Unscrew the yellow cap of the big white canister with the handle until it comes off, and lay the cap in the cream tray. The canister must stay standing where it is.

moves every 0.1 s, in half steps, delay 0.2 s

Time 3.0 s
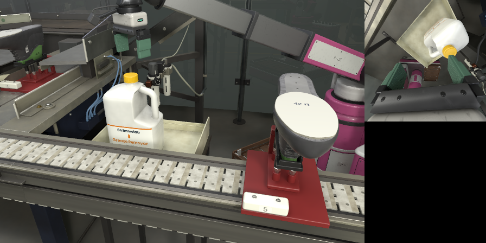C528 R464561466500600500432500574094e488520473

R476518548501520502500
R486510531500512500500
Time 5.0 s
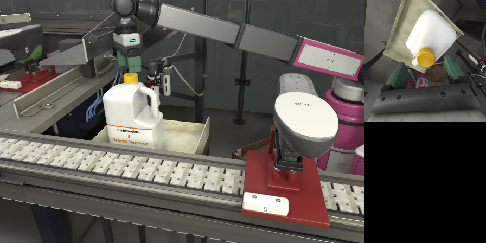C528 R458578485500600500448500586080e481536492

R501528502
R501516502
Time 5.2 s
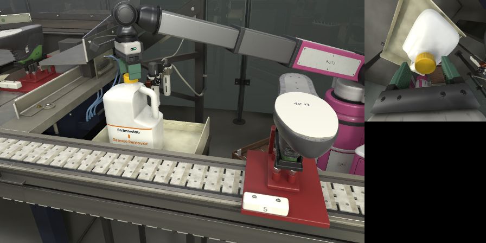C528 R458584485499600500448499586068e482541493

R501504502
hold
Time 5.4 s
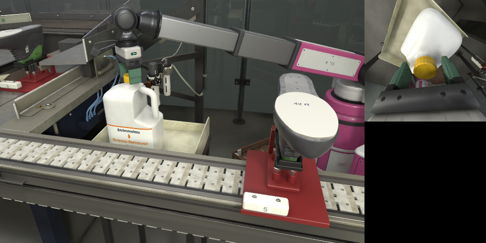C528 R458588485500600500448500586068e482545493

R501498502500500500460
R501496502500500500460
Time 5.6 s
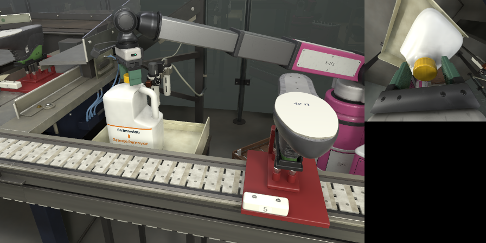C528 R458589485500600500448500586068e481546493

R501496502500500500460
R503496503500500500460
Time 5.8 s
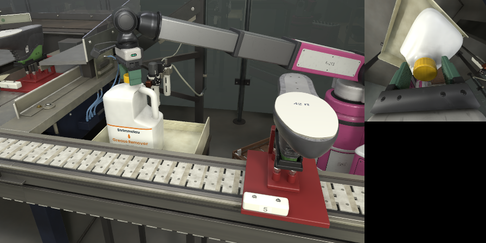C528 R458589485500600500448500586059e481546493

R503496503500500500490
R503496503500500500490
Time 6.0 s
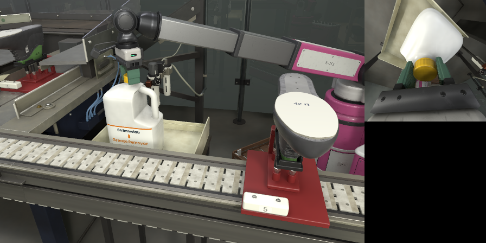C528 R458589485500600500448500586046e481546493

R503496503500500500490
hold
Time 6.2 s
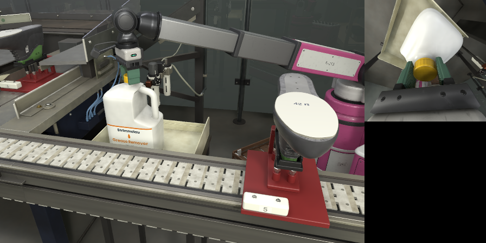C528 R458589485500600500448499586046e481546493

hold
hold
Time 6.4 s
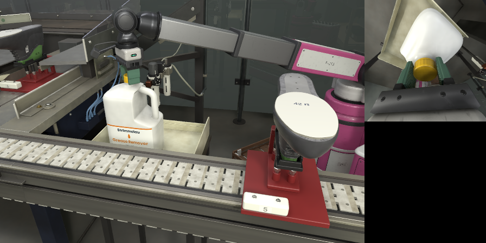C528 R458589485500600500448499586046e481546493

hold
R502504501
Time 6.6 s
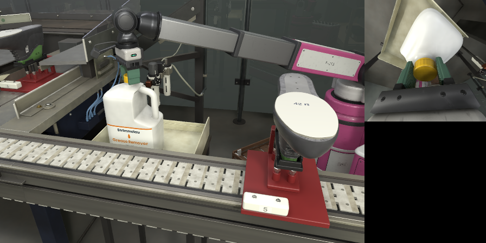C528 R458589485500600500448499586046e482546493

R502510501
R501516502500498500500
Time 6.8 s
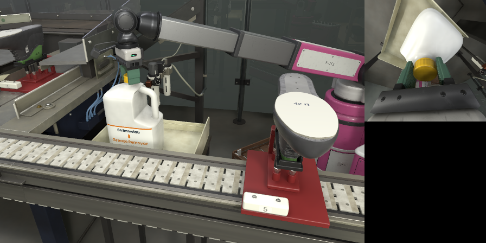C528 R458589485500600500448499586046e482546493

R501520504500494500500
R503522503500486500500
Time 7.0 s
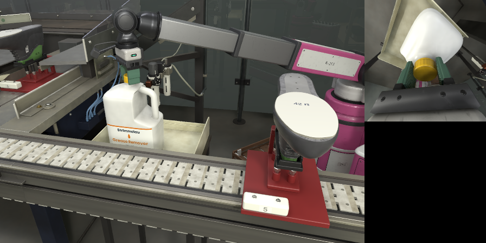C528 R458589485500600500448499586046e481546493

R502522501500472500500
R502522501500456500500
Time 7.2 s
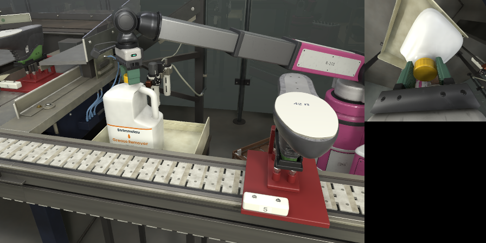C528 R458589485500600500448499585046e481546493

R502522501500444500500
R502522501500432500500
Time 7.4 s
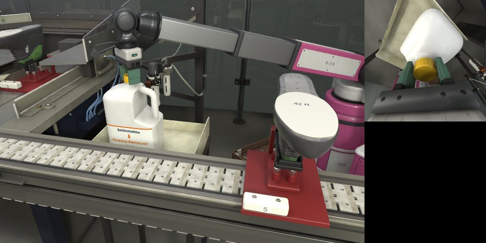C528 R458589485500600500444500583046e481546493

R502520501500422500500
R502516501500410500500
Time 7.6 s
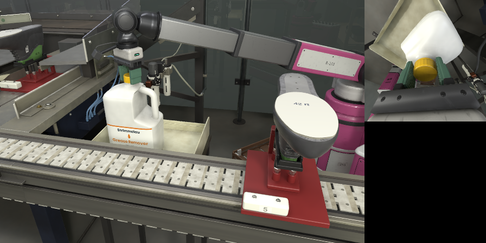C528 R458589485500600500428500569046e481546493

R502512501500402500500
R503506503498392501500
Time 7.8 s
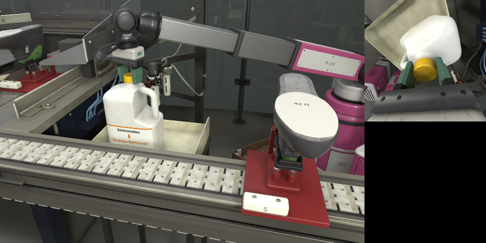C528 R458589485500600500412500547046e481546493

R503502503498386501500
R503498503500382500500
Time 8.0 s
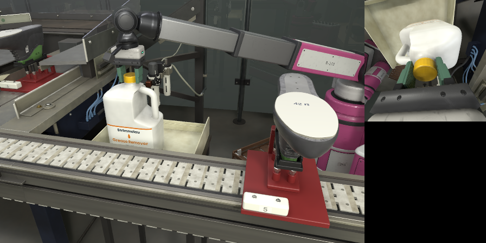C528 R458589485500600500403500523046e481546493

R505496503498382501500
R503496503498382501500
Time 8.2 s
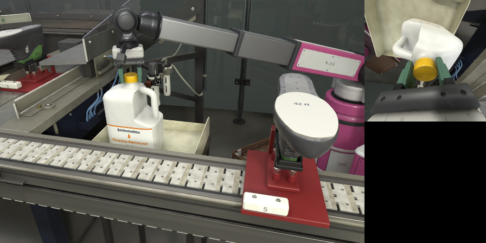C528 R458589485500600500403500474046e482546493

R503494503500382500500
R503494503498382501500
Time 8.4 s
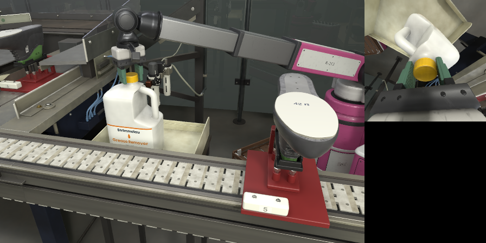C528 R458589485500600500422500438046e482546493

R503496503498384499500
R503496503499384498500
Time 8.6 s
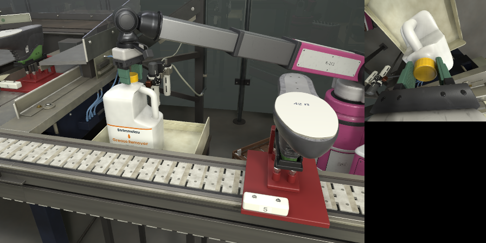C528 R458589485500600500453500412046e482546493

R503494503499384498500
R503494503499382498500
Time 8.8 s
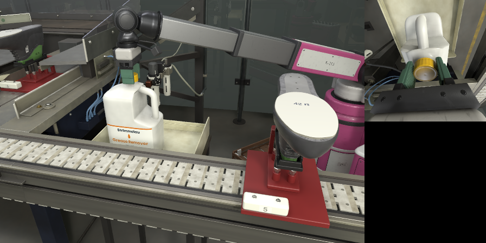C528 R458589485500600500491500400046e482546493

R503496503499382498500
R501496504499382498500
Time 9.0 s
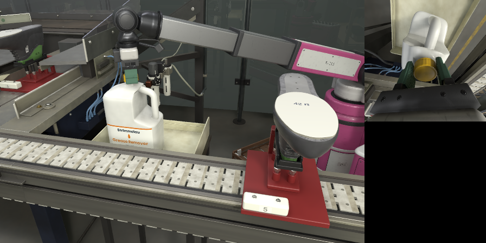C528 R458589485500600500531500405046e482545493

R501494504499384498500
R501494504499384498500
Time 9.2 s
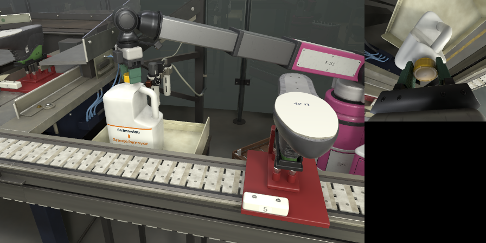C528 R458589485500600500558500419046e482545493

R501492504499384498500
R501490504500382500500
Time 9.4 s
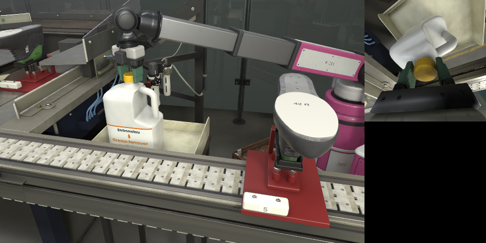C528 R458589486500600500590500457046e482545493

R501490504500382500500
R501490502500384500500
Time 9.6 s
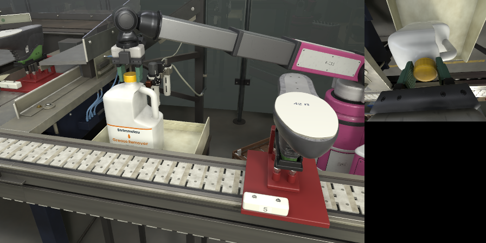C528 R458588486500600500600500496046e482545493

R501490502500388500500
R501490502500404500500
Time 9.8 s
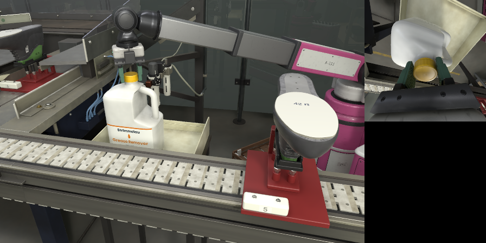C528 R458588486500600500597500526046e482545493

R501492502500428500500
R501496502500460500500
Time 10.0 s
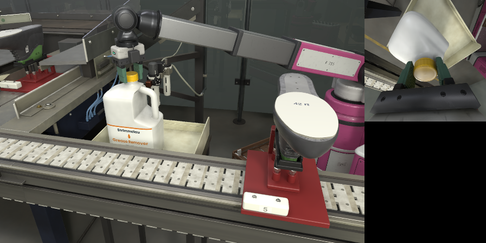C528 R458588486500600500573500568046e482545493

hold
hold
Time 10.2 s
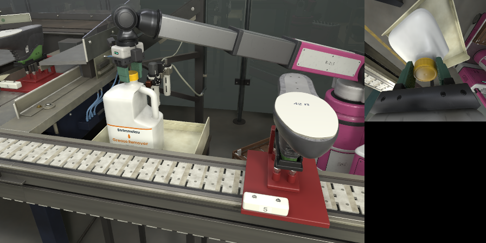C528 R458587486500600500557500582046e481544493

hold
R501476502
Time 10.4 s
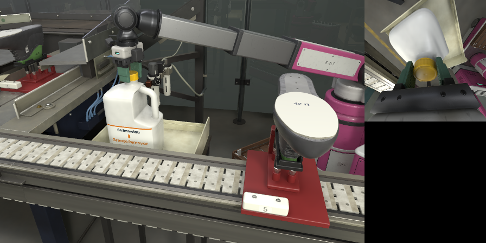C528 R458587486500600500554500584046e481544493

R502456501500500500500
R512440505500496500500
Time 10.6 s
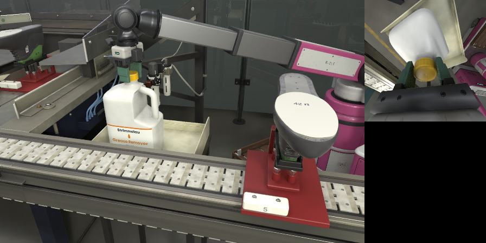C528 R458587486500600500555500584046e481544493

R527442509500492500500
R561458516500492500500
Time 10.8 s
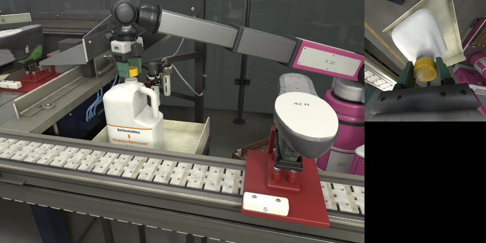C528 R458582486500600500554500584047e481541493

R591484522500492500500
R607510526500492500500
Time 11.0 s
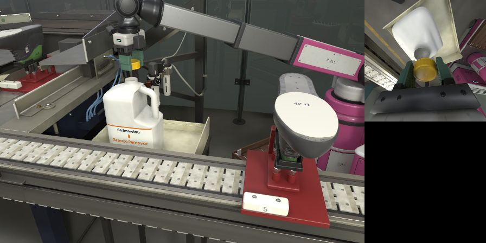C528 R461577486500600500552500586047e483536494

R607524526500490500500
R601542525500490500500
